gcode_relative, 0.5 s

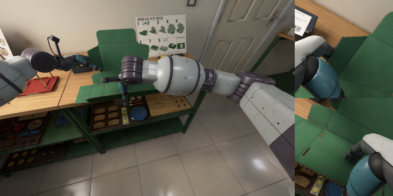R 697 3 875, 0 13 -99, 100 -1 0, 119, tips 21 -13 152, 30 127 154, 6 130 154. L 852 119 975, 3 -87 -50, -95 -18 26, 111, tips 21 8 153, 30 -123 155, 5 -125 155. Base. Camera 232 -18 1318, 67 -16 -73, -23 -97 0

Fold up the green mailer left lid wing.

T1 G91 G1 X-0.6 Y-19.8 Z15.4 A-3.1 B0.9 C0.1 S118.8
T1 M100 (middle) 0.0 1.2 -1.0
T2 G91 G1 X26.8 Y-6.0 Z-13.8 A-0.5 B4.6 C4.7 S110.7
T2 M100 (index) 0.0 -0.3 -1.1
